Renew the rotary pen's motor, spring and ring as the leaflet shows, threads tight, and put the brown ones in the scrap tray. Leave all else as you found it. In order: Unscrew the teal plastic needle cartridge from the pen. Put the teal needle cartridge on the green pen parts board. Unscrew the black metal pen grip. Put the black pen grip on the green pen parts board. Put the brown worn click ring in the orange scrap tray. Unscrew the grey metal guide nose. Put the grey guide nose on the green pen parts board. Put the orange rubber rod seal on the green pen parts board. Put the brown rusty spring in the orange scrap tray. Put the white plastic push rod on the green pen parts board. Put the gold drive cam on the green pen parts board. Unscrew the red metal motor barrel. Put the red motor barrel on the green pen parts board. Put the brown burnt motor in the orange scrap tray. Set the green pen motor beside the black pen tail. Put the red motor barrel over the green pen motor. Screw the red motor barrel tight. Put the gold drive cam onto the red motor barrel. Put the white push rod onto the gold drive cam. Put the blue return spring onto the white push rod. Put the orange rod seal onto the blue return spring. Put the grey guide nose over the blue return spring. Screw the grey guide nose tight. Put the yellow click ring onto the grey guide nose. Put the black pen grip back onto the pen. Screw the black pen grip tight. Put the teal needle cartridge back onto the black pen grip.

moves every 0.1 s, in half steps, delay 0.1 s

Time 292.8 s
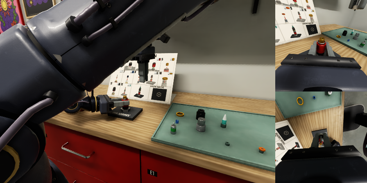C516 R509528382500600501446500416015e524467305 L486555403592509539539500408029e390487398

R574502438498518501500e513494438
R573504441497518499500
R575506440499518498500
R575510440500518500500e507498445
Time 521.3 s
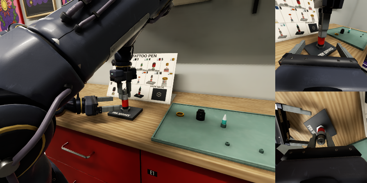C516 R483551401500600500578500562042e507467330 L474555397592510539539500408110e383484399

hold
R497500499500496500500
R497500499500484500500
R499498498500470500500
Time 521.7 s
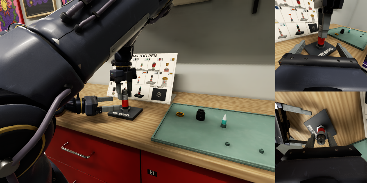C516 R483551401500600500575500566042e507468331 L474555397592510539539500408110e383484399

R498498496500458500500e512512502
R498498496500446500500
R499498498500424500500
R500498500500402500500e516524502
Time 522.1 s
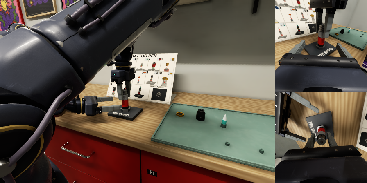C516 R483551401500600500541500591042e509470331 L474555397592510539539500408110e383484399

R499498498500394500500
R499500498500392500500e518526501
R499498498500394500500
R499500498500392500500
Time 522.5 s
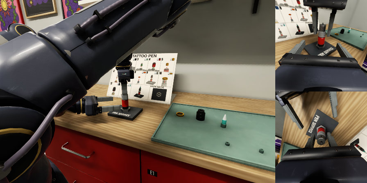C516 R483551401500600500464500593042e513475331 L474555397592510539539500408110e383484399

R497498499500392500500e514526503
R499498498500390500500
R499498498500392500500
R499500498500392500500e512524503
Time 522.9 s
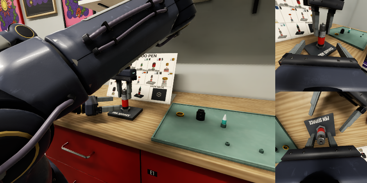C516 R483550401500600500408500540042e515479331 L474555397592510539539500408110e383484398

R499500498500390500500
R499500498500390500500e510526504
R499498498500390500500
R497498499500394500500
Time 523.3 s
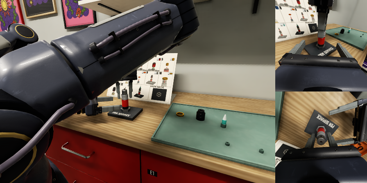C516 R483551401500600500408500460042e518484331 L474555397592510539539500408110e383484398

R497498499500394500500e509522505
R497500497500392500500
R498500496500390500500e508522503
R499498498502390499500
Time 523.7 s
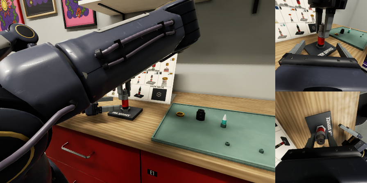C516 R483551401500600499464499407042e520488332 L474555397592510539539500408110e383484399

R497498499502392499500e506520504
R499498498500390500500
R499500498500392500500e504520505
R499498498500394500500
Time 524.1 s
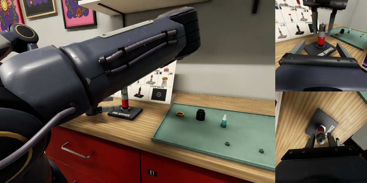C516 R483551401500600500542500409042e521491332 L474555397592510539539500408110e383484399

R499498498500392500500e502520504
R499498498500392500500
R499500498500392500500e503518503
R497498499502396499500
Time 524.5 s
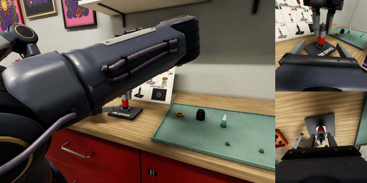C516 R483550401500600500594500467042e521495333 L474554397592509539539500408110e383484398

R499500498500414500500
R499498498500436500500e501512502
R499498498500466500500
hold
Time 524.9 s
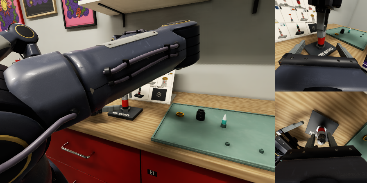C516 R483551401500600500599500515042e522496333 L474555398592510539539500408110e383484398

hold
R499498498500500500460
R499498498500500500460
R497498499500500500460
hold
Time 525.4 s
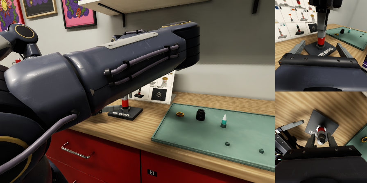C516 R483551401500600500599500515030e522496333 L474555397592510539539500408110e383484398

R497500499500500500470
hold
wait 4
R499500498501516502500
R499502498501532502500
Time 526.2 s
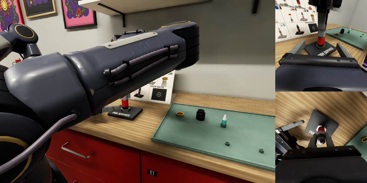C516 R483551401500600500599500514029e522496333 L474555397592510539539500408110e383484398

R497502499502540499500
R497502499501546497500e499500503
R499502498500562500500
R500502500500580500500
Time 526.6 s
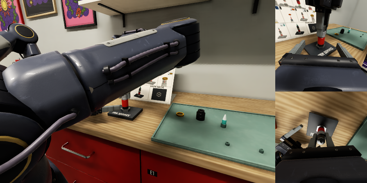C516 R483551401500600500598500482029e521495333 L474554397592510539539500408110e383484399

R500502500500590500500e497494499
R499502498500590500500
R499502498500588500500
R499502498499590498500e496490502
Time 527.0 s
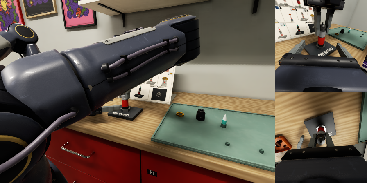C516 R483551401499600500568501427029e521492332 L474555398592510539539500408110e383484398

R499502498499590498500
R499502498500588500500e496492502
R501502497500590500500
R501502497500592500500e494490500
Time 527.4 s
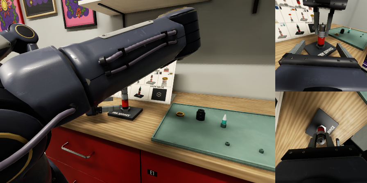C516 R483551401500600501509501400029e520489332 L474555397592510539539500408110e383484399

R501502497497592499500
R500502496497590499500e494490502
R500502496498588501500
R500502496500590500500
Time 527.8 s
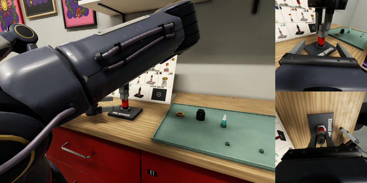C516 R483551402500600501445501416029e519486331 L474554398592510539539500408110e383484399

R498502496498590501500e492490501
R498500496498588501500
R498500496498588501500e493490503
R498502496498588501500
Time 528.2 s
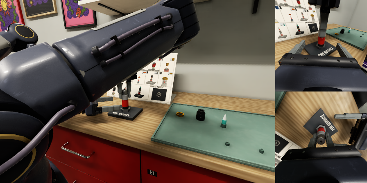C516 R483551402500600501405500468029e518483331 L474555398592510539539500408110e383484398

R498502494498588501500e493488503
R496502495498590501500
R497502497498588501500e492488501
R497502497500590500500
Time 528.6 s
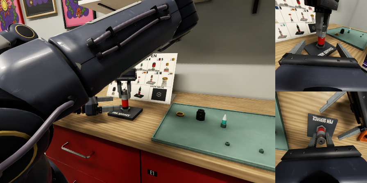C516 R483551401500600500405500532029e516479331 L474555397592510539539500408110e383484399

R497502497500590500500e492488501
R497502497501590502500
R497502497499590503500
R497502497498590501500e490490502
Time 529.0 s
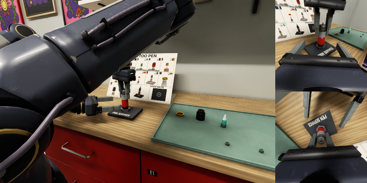C516 R484551401500600500445500584029e514475331 L474555397592510539539500408110e383484399

R497502497500588500500
R497502497500590500500
R497502497500588500500e487488501
R497500497500590500500
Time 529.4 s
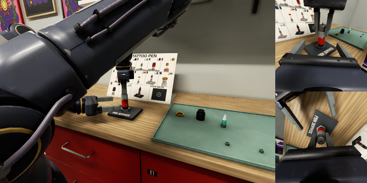C516 R483551401500600500508500600029e511472331 L474555397592510539539500408110e383484399

R497500497501588502500
R497502497501586502500e488488503
R497500497498570501500
R497500497498550501500
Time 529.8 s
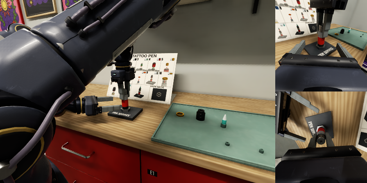C516 R483551401500600501566499575029e508469330 L474554397592510539539500408110e383484398

R497500497498528501500
hold
hold
R497500497500500500515
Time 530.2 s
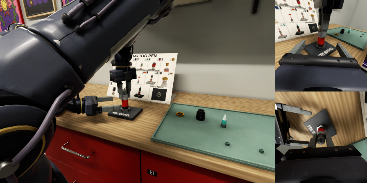C516 R483551401500600500578500562029e507468330 L474555397592510539539500408110e383484398

R497500497500500500513
hold
hold
hold
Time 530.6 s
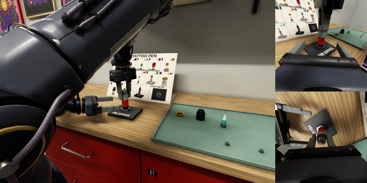C516 R483551401500600500578500562043e507468330 L474555397592510539539500408110e383484398

hold
R500498500500496500500
R500498500500484500500
R499498498500470500500
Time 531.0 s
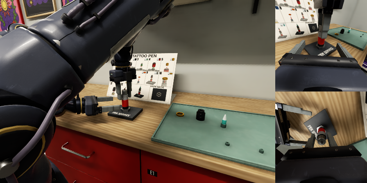C516 R483551401500600500575500566042e507468331 L474555397592510539539500408110e383484398

R499500498500458500500e512514502
R499500498500448500500
R499498498500428500500
R499498498500408500500e516520502
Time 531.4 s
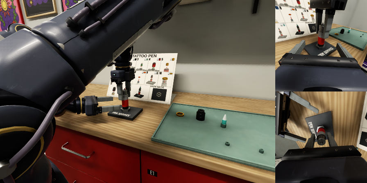C516 R483551401500600500543500590042e510470330 L474555397592510539539500408110e383484399

R499498498500402500500
R499500498500400500500e517524504
R499498498500398500500
R497500499500398500500
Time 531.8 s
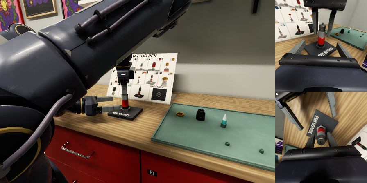C516 R483551401500600500470500595042e513475331 L474555397592510539539500408110e383484399

R497498499500400500500e512526503
R499498498500400500500
R499498498500398500500
R499498498500398500500e510522504
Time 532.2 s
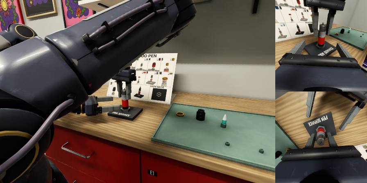C516 R483551401500600500414500550042e515479331 L474555397592510539539500408110e383484398

R499498498500398500500
R499500498500400500500e510524504
R498500496500396500500
R498500496500396500500
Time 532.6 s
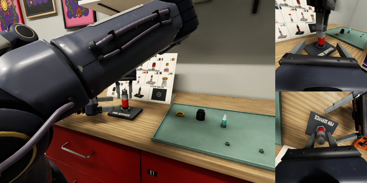C516 R483551401500600500403499477042e518483331 L474555397592510539539500408110e383484399

R499498498502398499500e506520504
R499498498502398499500
R499498498500400500500e507522506
R497498499500398500500
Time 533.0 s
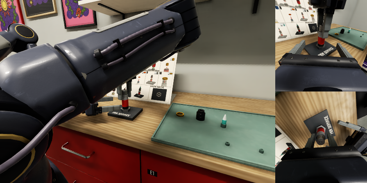C516 R483551401500600500445500417042e519487332 L474554397592510539539500408110e383484398

R499500498500400500500e504520505
R497500499500404500500
R499498498502420499500
R499496498502440499500e503512503
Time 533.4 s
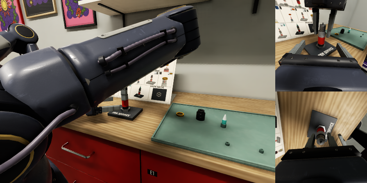C516 R483551401500600500510500401042e520490332 L474555398592510539539500408110e383484398

R499498498500470500500
R500500500500490500500
hold
R497498499500500500460
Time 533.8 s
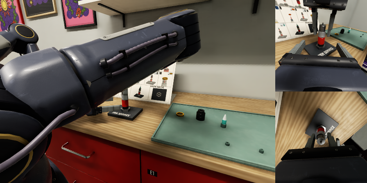C516 R483551401500600500524500403042e521491332 L474555397592510539539500408110e383484399

R497498497500500500460
R499500498500500500460
hold
R499498498
R497498497499500498471
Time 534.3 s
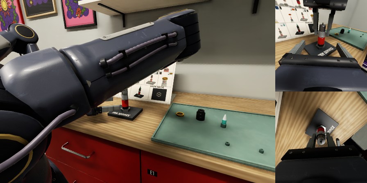C516 R483551401499600500524500403029e521491332 L474555397592510539539500408110e383484399

hold
R499498498500500500500
hold
hold
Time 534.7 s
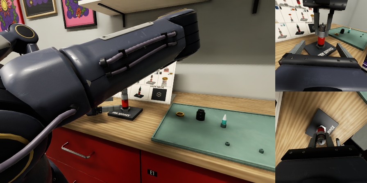C516 R483551401500600500524500403029e521491332 L474555397592510539539500408110e383484399

hold
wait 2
R499498498500516500500
R499500498500532500500
R499500498500538500500
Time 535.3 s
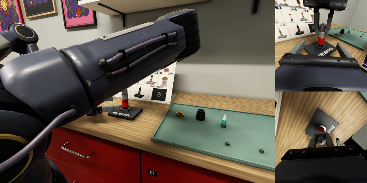C516 R483551401500600500516500401029e520490332 L474555397592510539539500408110e383484399

R499500498500544500500
R499500498500560500500e498498501
R498500496499574498500
R498500496499580498500
